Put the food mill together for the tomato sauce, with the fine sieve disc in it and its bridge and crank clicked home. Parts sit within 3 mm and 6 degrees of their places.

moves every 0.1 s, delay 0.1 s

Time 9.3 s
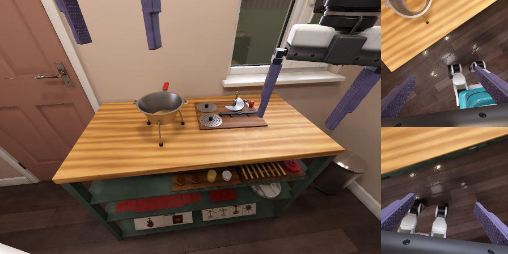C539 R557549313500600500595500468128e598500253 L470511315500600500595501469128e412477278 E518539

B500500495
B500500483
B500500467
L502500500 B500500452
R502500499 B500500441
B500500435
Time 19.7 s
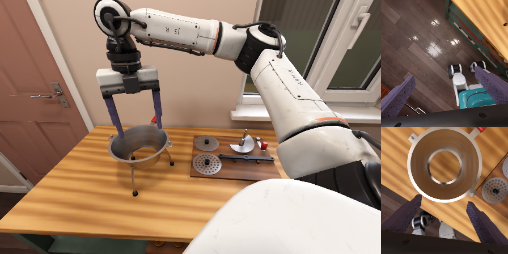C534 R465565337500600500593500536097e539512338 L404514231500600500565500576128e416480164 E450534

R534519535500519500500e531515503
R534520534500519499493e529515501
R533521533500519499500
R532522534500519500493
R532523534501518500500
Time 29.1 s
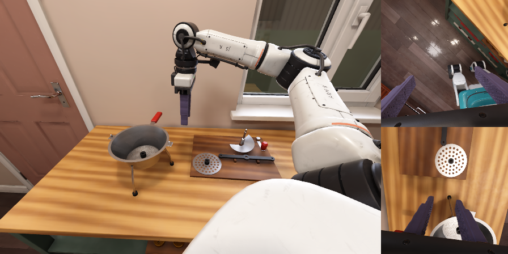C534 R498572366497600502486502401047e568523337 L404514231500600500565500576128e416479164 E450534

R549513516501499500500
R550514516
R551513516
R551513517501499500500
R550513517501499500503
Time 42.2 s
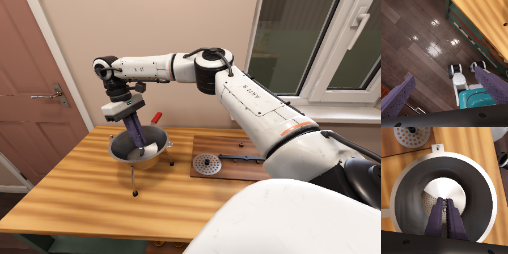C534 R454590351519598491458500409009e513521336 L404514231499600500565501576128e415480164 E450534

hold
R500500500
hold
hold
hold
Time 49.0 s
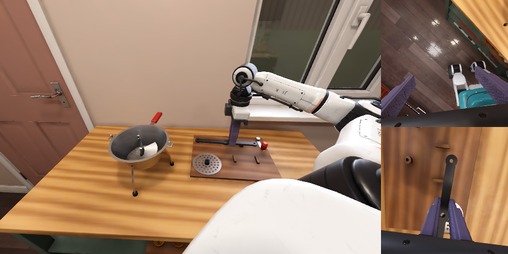C534 R536594360501600501488501401017e596542322 L404514231499600500565501576128e416479164 E450534

R455467494
R455468494499501500500
R453470494500502500500e461475523
R450473495e460473519
R450477495500501501500
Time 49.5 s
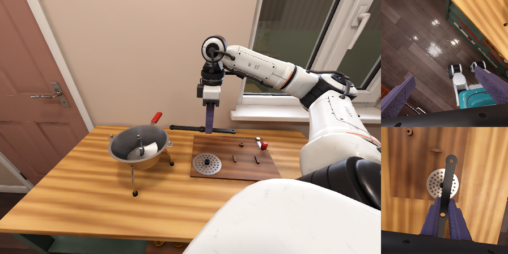C534 R511576357501600500486501401017e576530335 L404514231499600500565501576128e416480164 E450534

R449482494
R447487493500501501500
R445492492
R445497492500501500500
R445501492
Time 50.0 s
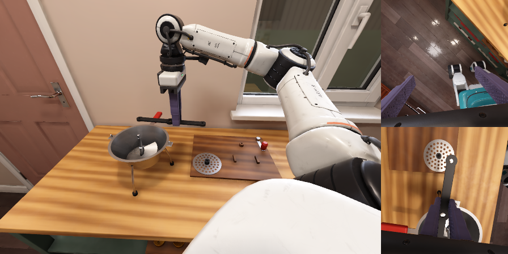C534 R485568354501600500484500401017e556521340 L404513231499600500565501576128e416479164 E450534

R447506494501501501500
R452510496
R470517498
R489522500
R499515501
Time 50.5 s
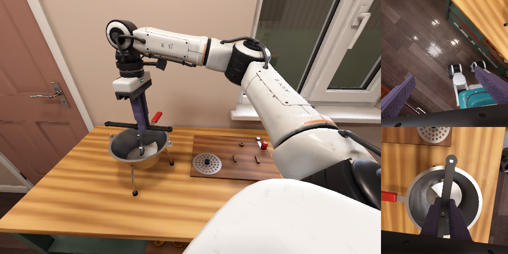C534 R459572351501600500483500401017e532519340 L404514231499600500565501576128e416479164 E450534

R501505501
hold
hold
hold
R501502499500501500500
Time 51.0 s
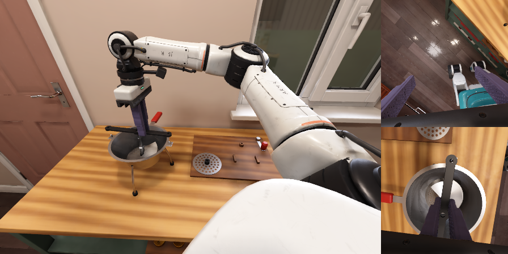C534 R459576351500600500483500401017e533520340 L404513231500600500565501576128e416479164 E450534

R501504498
R500505498
R499505499
R499506500
R500506500
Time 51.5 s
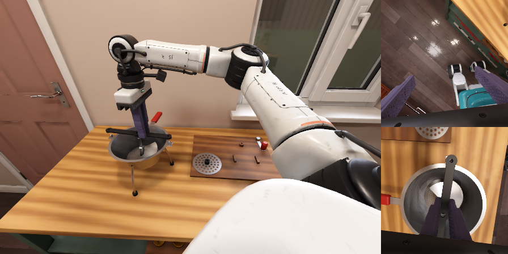C534 R459579351500600500482500402017e533521341 L404513231500600500565501576128e416479164 E450534

R501504500
R500503500
R500503499
R500503499
hold
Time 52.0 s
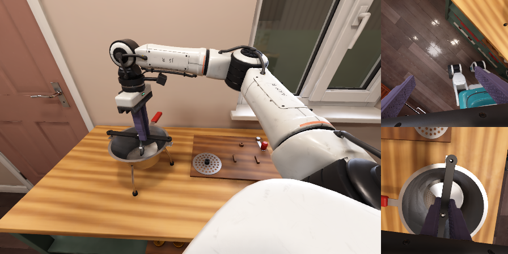C534 R459581350500600500482500402017e533522341 L404513231500600500565501576128e416479164 E450534

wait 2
R501500501
R501501501
R501503500
R500504500
R500505500
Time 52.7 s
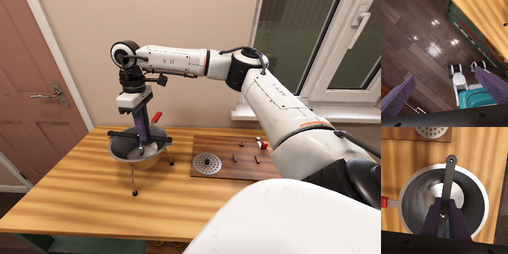C534 R459582350500600500482500402017e534523341 L404513231500600500565501576128e416479164 E450534

R500506500
R500506500
R500505500
R500505500e501498500
R500506500
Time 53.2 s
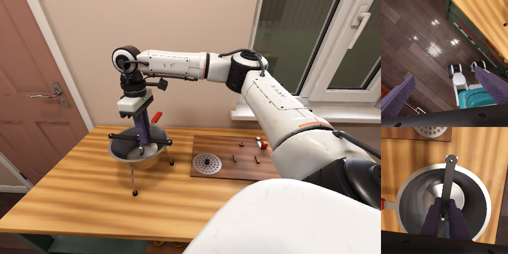C534 R459585350500600500482500402017e534524341 L404513231500600500565501576128e416479164 E450534

R500507500
hold
hold
R500502500
R500498500
R500497500
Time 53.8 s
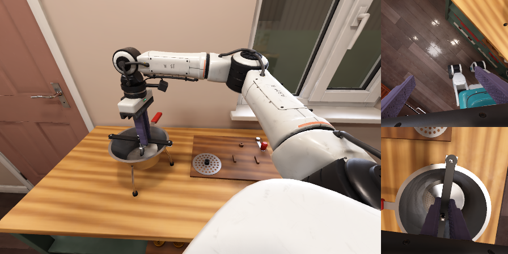C534 R459585350500600500482500402017e534523341 L404514231500600500565501576128e416480164 E450534

hold
hold
hold
hold
R500498500
R500499500500500500529
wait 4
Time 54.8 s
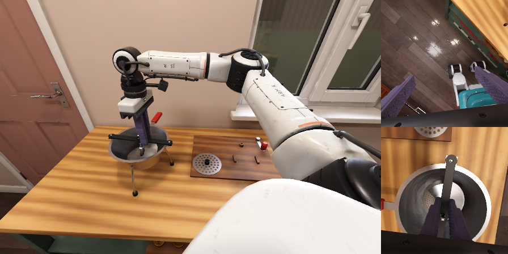C534 R459585350500600500482500402020e534523341 L404514231499600500565501576128e416479164 E450534

hold
hold
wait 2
R504489501500499500500
R511478503500497500500
R526478509500491500500
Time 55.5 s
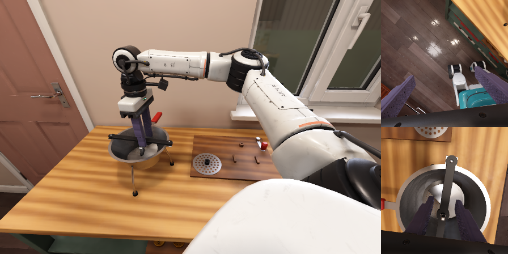C534 R460582351500600500483500401046e536522341 L404514231500600500565501576128e416479164 E450534

R540485516500484500500
R548492520500481500500
R550496520500481499500
R550502519500481499500
R549508519499481499500
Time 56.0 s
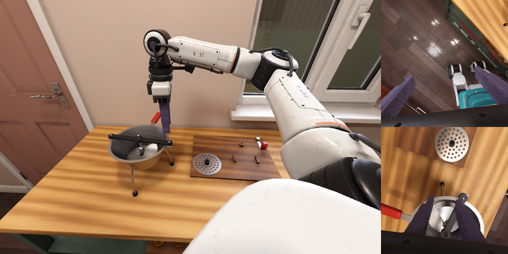C534 R481576359499600501510501401046e553524341 L404514231500600500565500576128e416479164 E450534

R550512519499481499500
R551514519500481499500
R550515518500481500500
R549516517500481500500
R548516518500481499500
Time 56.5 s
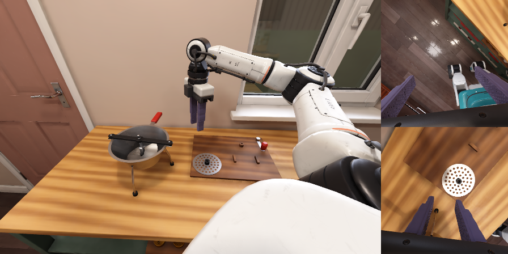C534 R508582369499600500545500411046e574532336 L404514231500600500565500576128e416480164 E450534

R547515519500481499500
R548515519500481499500
R550516519501481500500
R550517519501481500500
R550516519500481499500
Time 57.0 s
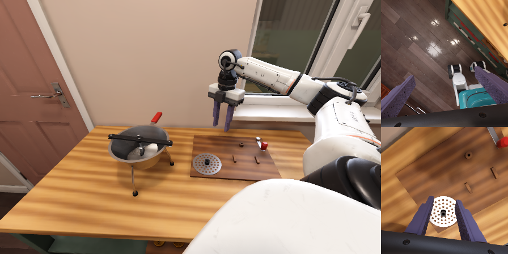C534 R535591378499600500574500432046e589539328 L404514231500600500565500576128e416479164 E450534

R549515519500481499500
R549515520500481499500
R549514520501480500500
R548514520501480500500e504505496 Le500499500
R548515519501481499500e501505499
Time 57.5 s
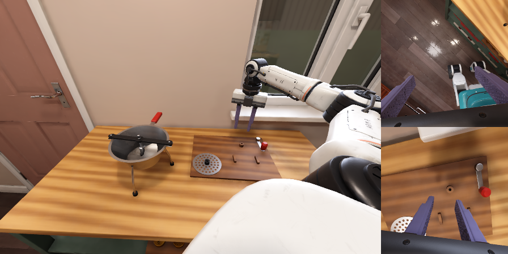C534 R562599389499600499593500463046e595541322 L404514231500600500565500576128e416479164 E450534

R547517518501481499500
R544522516501483499500
R536525513501486499500
R520526508501492499500
R506523504
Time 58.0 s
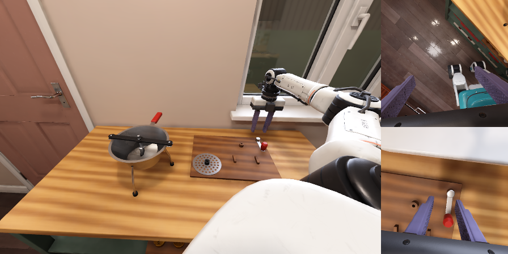C534 R588612398500600499600500496046e594542323 L404514231499600500565500576128e416479164 E450534

R500513501
R500504500500500500500
hold
hold
R500508501500500500495
